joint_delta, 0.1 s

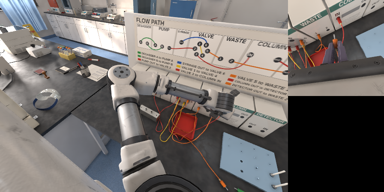R joints -54 103 95 126 -61 -61 -70, 758 -94 180, 60 -15 -78, -24 -97 0, 11. Torso joints 684. Base. Head 30 44. Camera 241 41 659, 62 36 -69, 50 -87 0

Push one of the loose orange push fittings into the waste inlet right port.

R557459555424515469460489 T503
